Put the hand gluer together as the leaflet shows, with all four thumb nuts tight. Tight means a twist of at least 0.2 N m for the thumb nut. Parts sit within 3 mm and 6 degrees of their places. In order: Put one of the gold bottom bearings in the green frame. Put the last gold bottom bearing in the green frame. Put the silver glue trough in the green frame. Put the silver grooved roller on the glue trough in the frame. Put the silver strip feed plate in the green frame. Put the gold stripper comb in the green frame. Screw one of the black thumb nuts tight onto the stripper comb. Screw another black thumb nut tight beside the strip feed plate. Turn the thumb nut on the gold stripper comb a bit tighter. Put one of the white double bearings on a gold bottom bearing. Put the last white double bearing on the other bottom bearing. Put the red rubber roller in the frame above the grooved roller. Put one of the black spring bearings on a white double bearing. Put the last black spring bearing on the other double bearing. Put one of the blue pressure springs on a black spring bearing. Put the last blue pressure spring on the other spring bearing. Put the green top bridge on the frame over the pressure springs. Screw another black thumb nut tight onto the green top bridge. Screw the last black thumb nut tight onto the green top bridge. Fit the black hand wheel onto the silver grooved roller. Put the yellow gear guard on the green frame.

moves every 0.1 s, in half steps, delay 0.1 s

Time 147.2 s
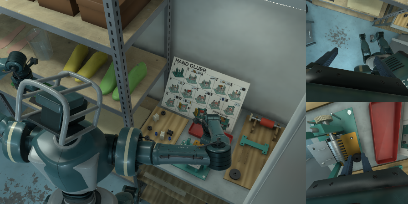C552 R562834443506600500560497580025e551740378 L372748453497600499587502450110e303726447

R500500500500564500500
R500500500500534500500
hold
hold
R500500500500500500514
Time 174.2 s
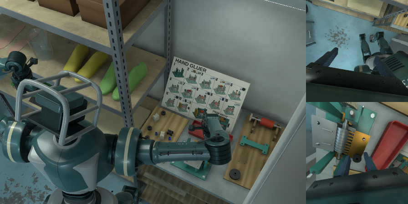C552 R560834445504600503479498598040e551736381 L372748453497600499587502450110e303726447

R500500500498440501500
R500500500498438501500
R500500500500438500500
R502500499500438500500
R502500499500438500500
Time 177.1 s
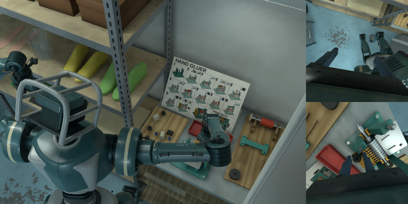C552 R555834441496600500418497442030e551738380 L372748453497600499587502450110e303726447

R500500500500500500496
hold
R500500500500500500496
hold
hold
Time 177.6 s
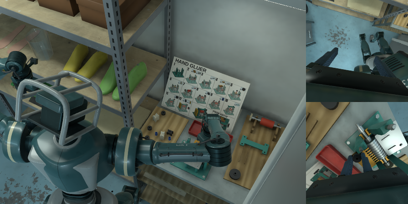C552 R555834441496600500418497442025e551738380 L372748453497600499587502450110e303726447

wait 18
R500500500500506500500
R500500500500518500500
R500500500500528500500
R500500500500532500500
R500500500500530500500
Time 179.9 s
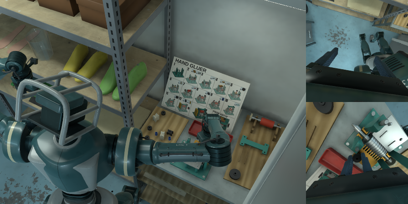C552 R555834442496600501409497458025e551738380 L372748453497600499587502450110e303726447

R500500500502530499500
R500500500502532499500
R500500500500530500500
R500500500499530498500
R500500500499530498500
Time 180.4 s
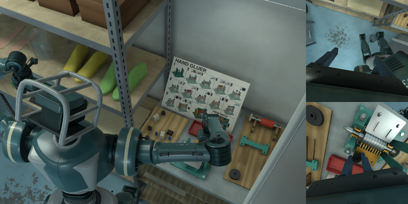C552 R555834443497600502401498486025e551737380 L372748453497600499587502450110e303726447

R500500500500530500500
R500500500502530499500
R500500500502532499500
R500500500500530500500
R500500500500530500500
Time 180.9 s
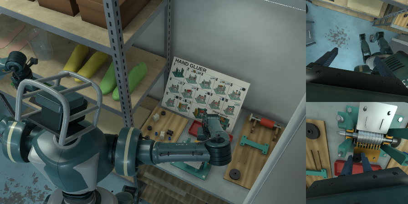C552 R556834444498600503401498514025e551737381 L372748453497600499587502450110e303726447

R500500500500530500500
R500500500500530500500
R500500500500530500500
R500500500500526500500
hold
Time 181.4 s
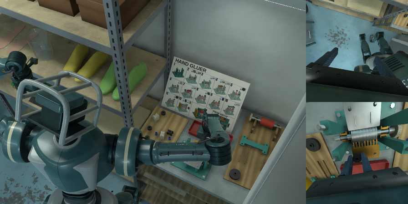C552 R557834444499600503409498541025e551737381 L372748453497600499587502450110e303726447

hold
R500500500500504500500
R500500500502530499500
R500500500500562497500
R500500500499576498500
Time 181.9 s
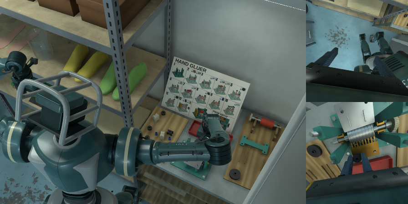C552 R557834445501600504421498562025e551736381 L372748453497600499587502450110e303726447

R500500500500580500500
R500500500502580499500
R500500500502580499500
R500500500502580499500
R500500500500580500500
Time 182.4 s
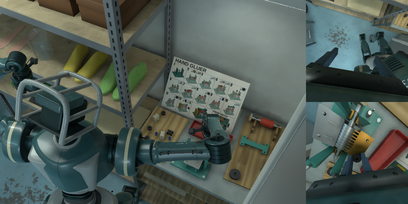C552 R560834445504600503485498599025e551736382 L372748453497600499587502450110e303726447

R500500500500580500500
R500500500500580500500
R500500500500580497500
R500500500500580497500
R500500500502580499500
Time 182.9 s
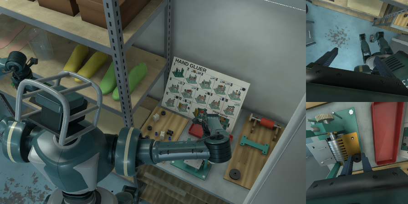C552 R562834443506600499557497582025e551735382 L372748453497600499587502450110e303726447

R500500500500580500500
R500500500500576500500
R500500500502550499500
hold
hold
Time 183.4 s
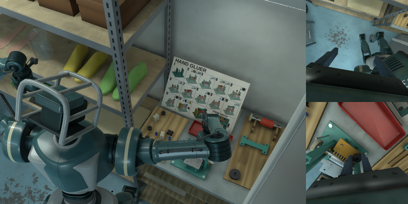C552 R562834441505600497590497542025e551734383 L372748453497600499587502450110e303726447

R500500500500500500500
R500500500500500500515
hold
hold
hold
hold
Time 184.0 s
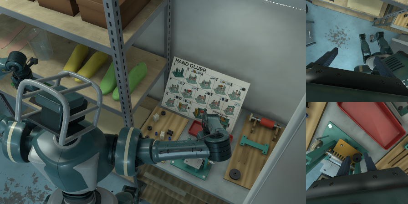C552 R562834441505600497590497542040e551734383 L372748453497600499587502450110e303726447

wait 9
R500500500500488500500
R500500500500464500500
R500500500500446500500
R500500500498440501500
R500500500498438501500
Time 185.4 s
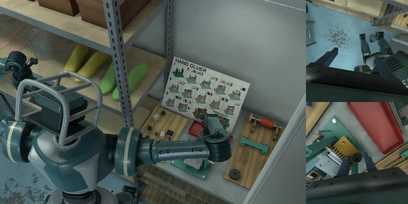C552 R562834443506600498570497571040e551735383 L372748453497600499587502450110e303726447

R500500500500438500500
R500500500500438500500
R500500500498438501500
R500500500498440501500
R500500500500440500500
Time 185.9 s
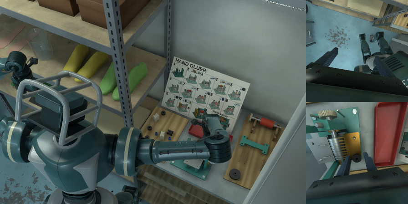C552 R561834444505600501525498597040e551735382 L372748453497600499587502450110e303726447

R500500500500438500500
R501498502500438500500
R503500500498440501500
R502500499498440501500
R500500500501438502500
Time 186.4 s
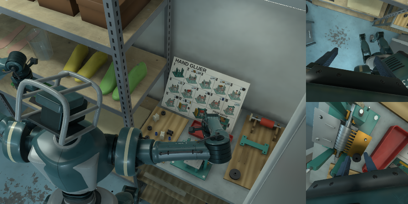C552 R559834445503600503462499593040e551736382 L372748453497600499587502450110e303726447

R499500498501438502500
R499500498500440500500
R502500499499440498500
R501500502498438501500
R500500503498438501500
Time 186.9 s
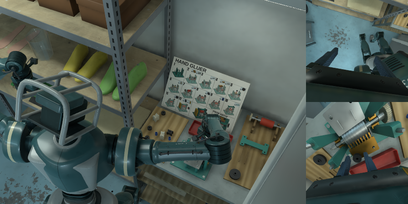C552 R557834445501600504421499562040e551736381 L372748453497600499587502450110e303726447

R500500500500440500500
R500500500500438500500
R500500500498438501500
R498500501500438503500
R500500500500440503500
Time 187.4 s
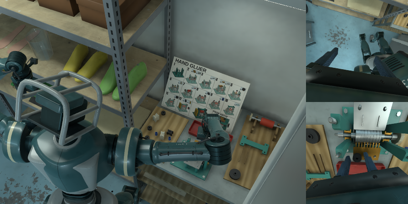C552 R556834444498600503400498508040e551737381 L372748453497600499587502450110e303726447

R502500499500440500500
R500500500500440500500
R500500500500450500500
R499500498500474500500
hold
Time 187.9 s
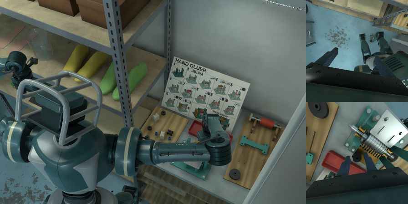C552 R555834442497600501409497458040e551737381 L372748453497600499587502450110e303726447

R500500500
hold
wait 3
R500500500500500500496
hold
R500500500500500500496
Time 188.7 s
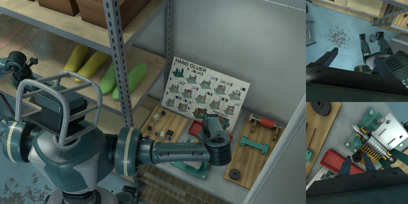C552 R555834442497600501410497458036e551737381 L372748453497600499587502450110e303726447

hold
R500500500500500500496
hold
R500500500500500500496
hold
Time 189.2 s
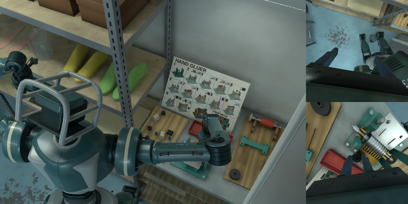C552 R555834442497600501410497458026e551737381 L372748453497600499587502450110e303726447

R500500500500500500496
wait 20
R500500500500514500500
R500500500500544500500
R500500500500566500500
R500500500500574500500
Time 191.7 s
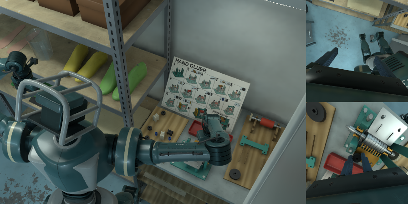C552 R555834443497600502401497485025e551737381 L372748453497600499587502450110e303726447

R500500500502574499500
R500500500502576499500
R500500500499576498500
R500500500499576498500
R500500500502576499500
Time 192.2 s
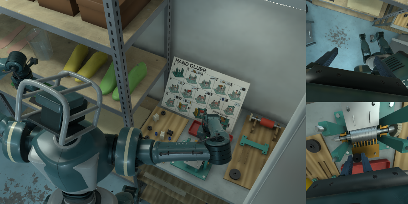C552 R557834445500600503415498553025e551736381 L372748453497600499587502450110e303726447

R500500500502576499500
R500500500500576497496
R500500500499576498500
R500500500500564500500
R500500500500546500500
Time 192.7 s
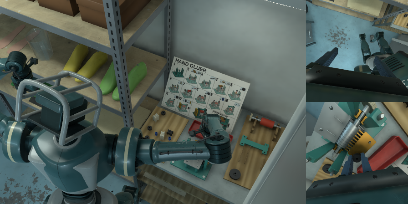C552 R559834445503600503466498594024e551735382 L372748453497600499587502450110e303726447

R500500500500532500500
R500500500500526500500
R500500500500526500500
R500500500502526499500
R500500500502526499500
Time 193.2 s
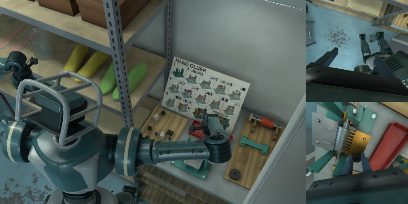C552 R560834445504600502492498600024e551735382 L372748453497600499587502450110e303726447

R500500500500526500500
R500500500500526500500
R500500500500490500500
hold
hold
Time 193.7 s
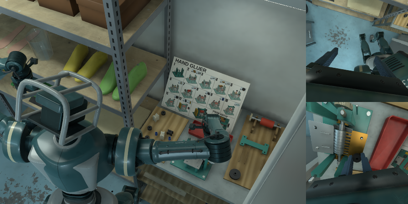C552 R560834445504600502498498600024e551735382 L372748453497600499587502450110e303726447

hold
hold
R500500500500500500516
hold
hold
hold
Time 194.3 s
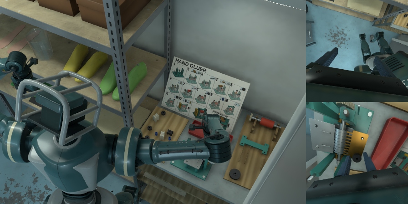C552 R560834445504600502497498600040e551735382 L372748453497600499587502450110e303726447

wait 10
R500500500500488500500
R500500500500464500500
R500500500500446500500
R500500500498440501500
R500500500498438501500
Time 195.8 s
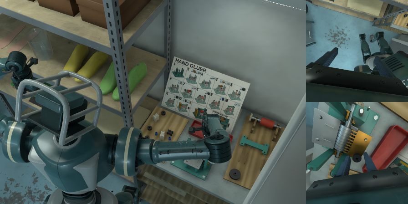C552 R559834445503600503469498595040e551735382 L372748453497600499587502450110e303726447

R500500500500438500500
R500500500500440500500
R500500500498440501500
R500500500498438501500
R500500500500450500500
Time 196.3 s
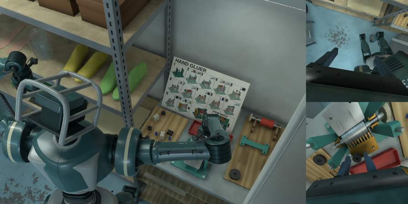C552 R557834445500600503422498562040e551736382 L372748453497600499587502450110e303726447

R500500500500476500500
R500500500
hold
hold
hold
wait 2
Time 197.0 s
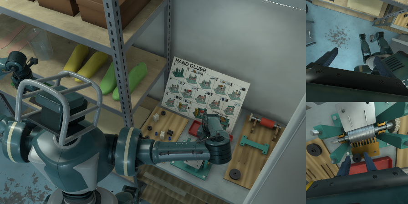C552 R557834445500600503412498548040e551736381 L372748453497600499587502450110e303726447

R500500500500500500492
hold
R500500500500500500492
R500500500500500500492
R500500500500500500492
hold
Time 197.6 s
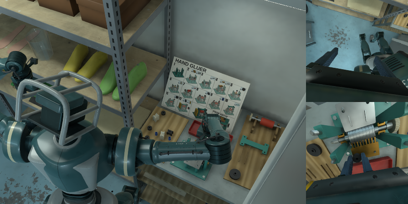C552 R557834445500600503412498548025e551736381 L372748453497600499587502450110e303726447

R500500500500500500492
hold
R500500500500500500492
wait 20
R500500500500504500500
R500500500500512500500
R500500500500520500500
R500500500500522500500
R500500500500522500500
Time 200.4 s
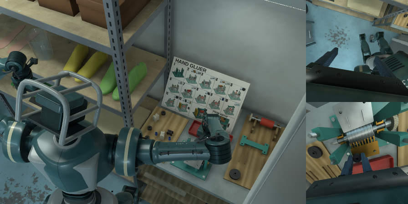C552 R557834445500600503418498557024e551736382 L372748453497600499587502450110e303726447

R500500500502522499500
R500500500502522499500
R500500500500520500500
R500500500500522500500
R500500500500520500500
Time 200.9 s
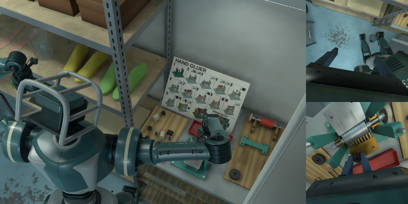C552 R558834445501600504430498572024e551735382 L372748453497600499587502450110e303726447

R500500500500514500500
R500500500500510500500
R500500500500510500500
R500500500500510500500
R500500500500508500500
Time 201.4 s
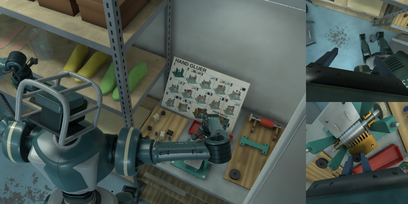C552 R558834445501600504439498579023e551735382 L372748453497600499587502450110e303726447

R500500500500508500500
R500500500500508500500
R500500500500508500500
R500500500500508500500
R500500500500510500500
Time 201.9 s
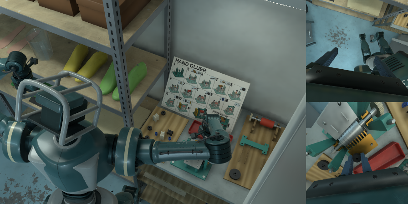C552 R558834445502600504444498583023e551735382 L372748453497600499587502450110e303726447

R500500500500510500500
R500500500500508500500
R500500500500508500500
R500500500500508500500
R500500500499510498500
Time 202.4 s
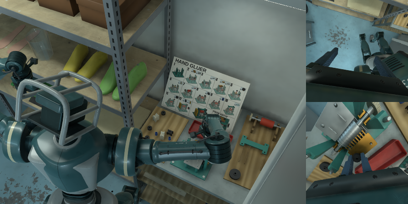C552 R559834445502600504449498586023e551735382 L372748453497600499587502450110e303726447

R500500500499510498500
R500500500500508500500
R500500500500498500500
hold
R500500500500496500500
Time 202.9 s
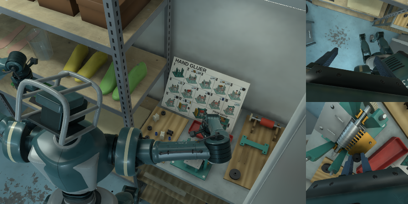C552 R559834445502600504453498588023e551735382 L372748453497600499587502450110e303726447

hold
hold
R500500500500500500516
hold
hold
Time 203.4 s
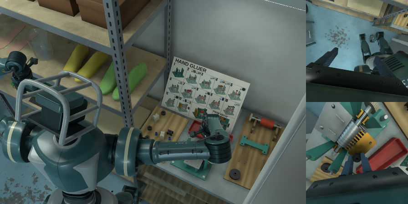C552 R559834445502600504452498588031e551735382 L372748453497600499587502450110e303726447

hold
hold
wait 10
R500500500500498500500
hold
R500500500500498500500
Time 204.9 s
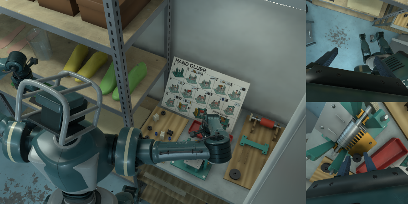C552 R559834445502600504451498587039e551735382 L372748453497600499587502450110e303726447

hold
hold
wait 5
R500500500500500500461
hold
hold
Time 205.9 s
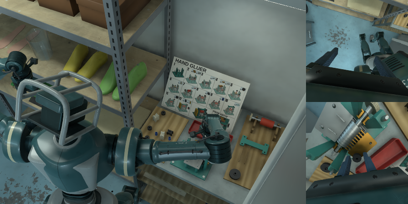C552 R559834445502600504451498587029e551735382 L372748453497600499587502450110e303726447

hold
hold
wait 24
R500500500500504500500
R500500500500512500500
R500500500500520500500
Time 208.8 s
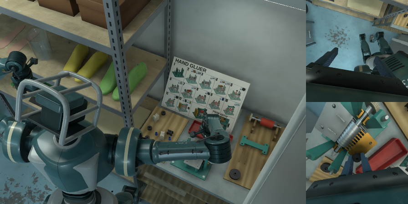C552 R559834445502600504452498588023e551735382 L372748453497600499587502450110e303726447

R500500500500520500500
R500500500500516500500
R500500500500512500500
R500500500500508500500
R500500500500508500500
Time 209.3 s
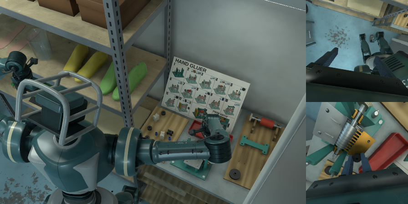C552 R559834445503600503465498594023e551735382 L372748453497600499587502450110e303726447

R500500500500510500500
R500500500500510500500
R500500500500508500500
R500500500500508500500
R500500500500498500500
